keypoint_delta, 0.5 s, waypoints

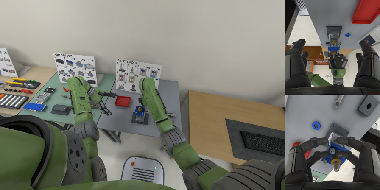R 25 686 385, 0 100 1, 37 1 -93, 15, tips 18 -16 130, 18 16 131, -18 16 131, -18 -15 130. L -216 637 378, 64 76 -10, 15 0 99, 126, tips 18 74 147, 18 -74 147, -18 -74 147, -18 74 147. Base. Camera 838, 0 81 59, 100 0 0

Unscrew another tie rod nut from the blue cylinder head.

R501500497510501500492500495t500500500i500500500m500500500r500500500 L500500500 B500500500
